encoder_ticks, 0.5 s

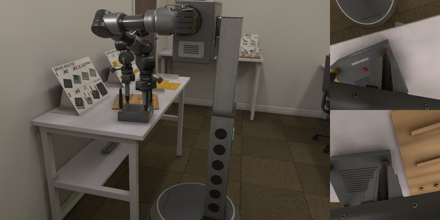R joints 82 2 -108 93 -72 -9 166, 446 -24 116, 0 0 -100, 26 -96 0, 11. L joints 89 -2 -128 130 -59 -24 -172, 290 92 117, 0 0 -100, 45 89 0, 11. Torso joints 855. Base. Camera -197 1456 596, 25 -91 -34, -96 -28 2
2977,2071,820,3108,1224,1943,3933,11,3064,2028,587,3529,1373,1772,97,11,855,0,0,2048

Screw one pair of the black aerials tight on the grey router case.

2977,2071,820,3108,1225,1943,3928,34,3062,2027,586,3527,1372,1771,102,34,855,0,0,2048
